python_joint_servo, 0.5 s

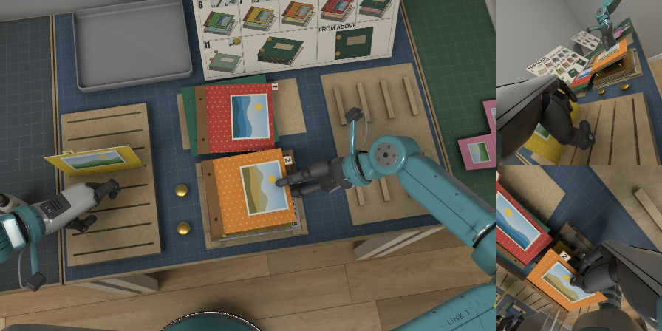R joints 96 80 -101 109 130 -58 99, 434 -244 70, -2 99 -13, -1 -13 -99, 0, tips 15 41 124, 21 54 125, 2 54 125. L joints 97 64 -99 136 50 -29 39, 432 93 82, 12 -32 -94, -57 75 -33, 27, tips 16 -18 107, 16 -77 107, 6 -43 74. Torso joints 204. Base. Camera 199 -143 979, 29 -4 -95, -14 -99 0
right.servo_j([1.670, 1.392, -1.762, 1.899, 2.275, -1.017, 1.724])
right.gripper.move(0.000)
right.move_thumb(0.015, 0.041, 0.124)
right.move_index(0.021, 0.054, 0.125)
right.move_middle(0.002, 0.054, 0.125)
left.servo_j([1.685, 1.111, -1.736, 2.378, 0.869, -0.503, 0.684])
left.gripper.move(0.027)
left.move_thumb(0.016, -0.018, 0.107)
left.move_index(0.016, -0.077, 0.107)
left.move_middle(0.006, -0.043, 0.074)
torso.move(0.204)
base.move(0.000, 0.000, 0.000)

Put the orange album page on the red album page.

right.servo_j([1.662, 1.364, -1.761, 1.771, 2.347, -1.045, 1.613])
right.move_thumb(0.022, 0.082, 0.099)
right.move_index(0.018, 0.025, 0.109)
right.move_middle(0.005, 0.039, 0.116)
left.servo_j([1.669, 1.107, -1.740, 2.367, 0.854, -0.494, 0.685])
left.move_thumb(0.016, -0.017, 0.107)
left.move_index(0.016, -0.077, 0.108)
torso.move(0.208)
